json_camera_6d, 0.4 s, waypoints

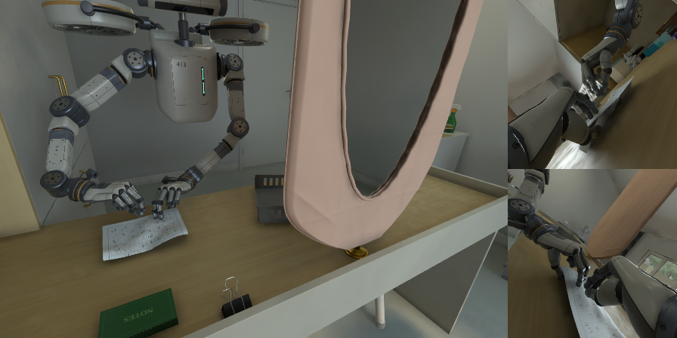R -333 124 700, 59 75 30, 81 -55 -21, 0, tips 15 41 124, 23 50 125, 6 50 125, -10 41 61, -21 40 55. L -283 147 740, -7 88 -47, 22 47 85, 20, tips 15 -28 124, 24 -64 125, 6 -61 125, -10 -40 66, -21 -39 59. Camera 438, 2 -93 -36
{"right": {"position": [-0.333, 0.124, 0.700], "rotation": [-0.007, -0.365, 0.931, 0.807, -0.552, -0.210], "gripper": 0.000, "thumb": [0.015, 0.041, 0.124], "index": [0.023, 0.050, 0.125], "middle": [0.006, 0.050, 0.125], "ring": [-0.010, 0.041, 0.061], "little": [-0.021, 0.040, 0.055]}, "left": {"position": [-0.283, 0.147, 0.740], "rotation": [-0.972, 0.043, 0.230, 0.223, 0.472, 0.853], "gripper": 0.020, "thumb": [0.015, -0.028, 0.124], "index": [0.024, -0.064, 0.125], "middle": [0.006, -0.061, 0.125], "ring": [-0.010, -0.040, 0.066], "little": [-0.021, -0.039, 0.059]}}

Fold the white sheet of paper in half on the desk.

{"right": {"position": [-0.333, 0.123, 0.699], "rotation": [-0.003, -0.363, 0.932, 0.806, -0.552, -0.212], "gripper": 0.000, "thumb": [0.015, 0.045, 0.123], "index": [0.023, 0.048, 0.124], "middle": [0.006, 0.049, 0.124], "ring": [-0.010, 0.042, 0.061], "little": [-0.021, 0.040, 0.055]}, "left": {"position": [-0.281, 0.147, 0.743], "rotation": [-0.966, 0.054, 0.255, 0.249, 0.473, 0.845], "gripper": 0.010, "thumb": [0.015, -0.034, 0.124], "index": [0.024, -0.060, 0.125], "middle": [0.006, -0.058, 0.125], "ring": [-0.010, -0.040, 0.065], "little": [-0.022, -0.039, 0.059]}}
